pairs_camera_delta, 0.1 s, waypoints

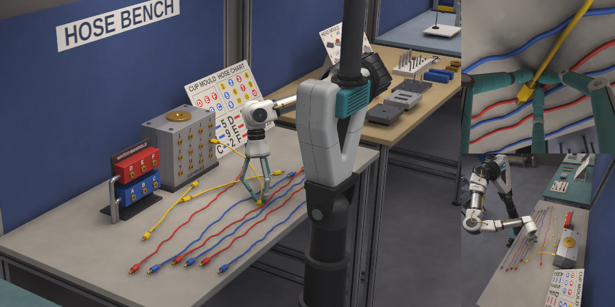R 102 152 2504, 8 99 15, 99 -6 -16, 12, tips 0 -14 198, 5 4 200, -14 9 199. Base. Camera 1159, 0 -92 -40

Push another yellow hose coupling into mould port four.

position x=+0 y=-9 z=-4 rotation rx=-0.4 ry=+0.1 rz=-0.1 grip=-2 thumb thumb_x=+0 thumb_y=-1 thumb_z=+2 index index_x=-4 index_y=-4 index_z=+0 middle middle_x=+1 middle_y=-1 middle_z=+0 | base forward=+0 left=+0 turn_left=+0.0
